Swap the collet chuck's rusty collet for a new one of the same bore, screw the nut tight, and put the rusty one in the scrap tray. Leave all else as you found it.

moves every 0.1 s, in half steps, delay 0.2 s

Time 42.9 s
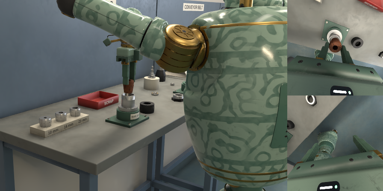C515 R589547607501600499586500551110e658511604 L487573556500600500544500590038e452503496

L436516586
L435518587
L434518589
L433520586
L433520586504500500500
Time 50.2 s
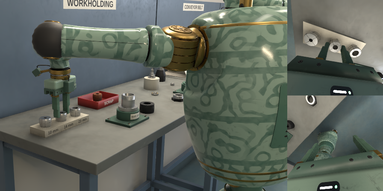C515 R589547607501600499586500551110e658511604 L432601530500600500545500589038e444528461

L500458500
L502432501
L503416499
L510406503
L521408507
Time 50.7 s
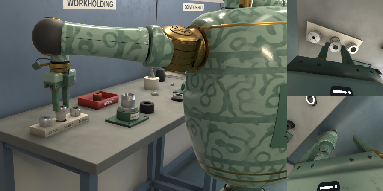C515 R589547607501600499586500551110e658511604 L432588530500600500545500589038e445525459

L545426518
L567450528
L583474535
L595490540e501468544
L599498540
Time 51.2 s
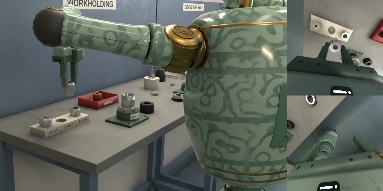C515 R589547607501600499586500551110e658511604 L445573536500600500544500590038e445518463

L599498540500500500500
L599500540
L600500542
L598500541
L595498540
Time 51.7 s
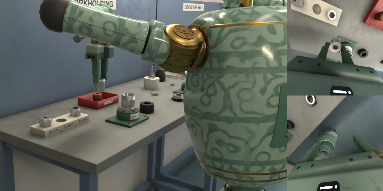C515 R589547607501600499586500551110e658511604 L469573546499600500544500590038e446510480

L578498532
L558500523
L531500510
hold
hold
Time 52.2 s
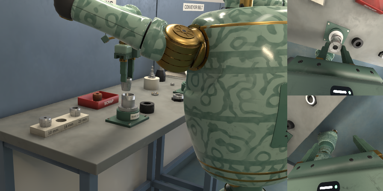C515 R589547607501600499586500551110e658511604 L488573554499600500545500590038e450505494

hold
L502512501
L499528502
L500538500
L498536499
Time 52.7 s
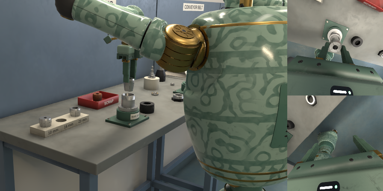C515 R589547607501600499586500551110e658511604 L489575555500600500545500590038e450507495

L501528498
L501520498
L501516498
L500514500
L500508500
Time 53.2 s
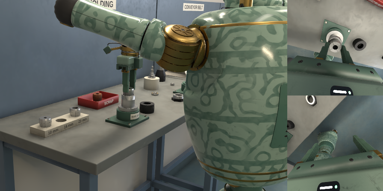C515 R589547607501600499586500551110e658511604 L489584555500600500545500590038e449511496

hold
hold
L502504501498500499517
hold
hold
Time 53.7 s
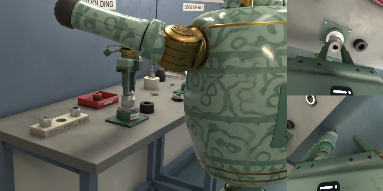C515 R589547607501600499586500551110e658511604 L489585554500600500545500589053e449512497

hold
L499494497
L499476497
L502458501
L509452512
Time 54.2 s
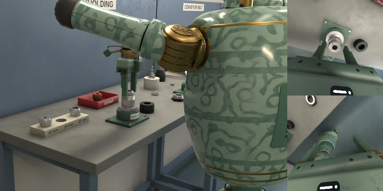C515 R589547607501600499586500551110e658511604 L488584554500600500545500589055e449511496

L519462527500500500524
L533482551
L547502572
L556516584500502500500
L556526584
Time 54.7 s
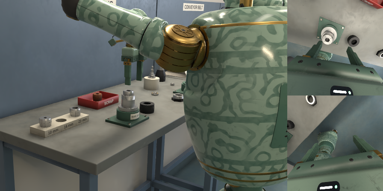C515 R589547607501600499586500551110e658511604 L495577565500600500545500589079e455506507

L548548573
L538568558
L526570540
L515556522
L507530508
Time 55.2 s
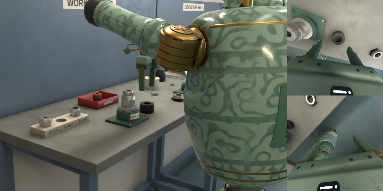C515 R589547607501600499586500551110e658511604 L507591583500600499545501589079e466514526

L502512501
hold
hold
hold
hold
L500520500500500500497
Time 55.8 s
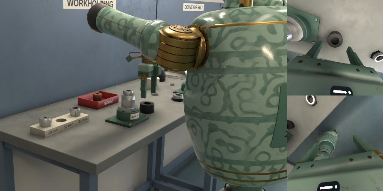C515 R589547607501600499586500551110e658511604 L507594583500600500546500589079e466516528

L497544501
L497560501
L500558500
L500546500
L501532498
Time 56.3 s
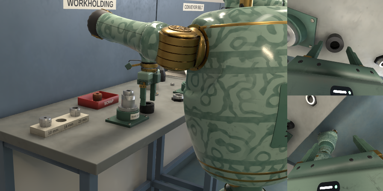C515 R589547607501600499586500551110e658511604 L507605584500600499546500589076e467523530

L501516498
hold
hold
L500498500500500500460
L500498500500500500460
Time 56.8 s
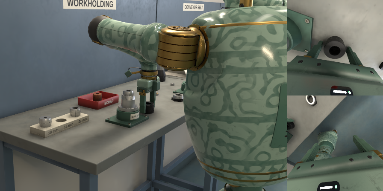C515 R589547607501600499586500551110e658511604 L507609584500600500546500589075e467526530

L501498498500500500460
L501498498502500501490
L501498498502500501490
L500500500500500500490
hold
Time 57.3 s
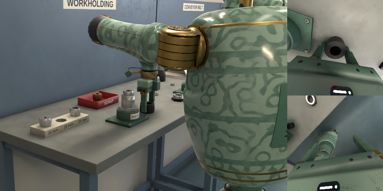C515 R589547607501600499586500551110e658511604 L507609584499600500546500589058e467526530

hold
hold
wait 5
L500478500502494501500
L501450498502488501500
L501420498500480500500
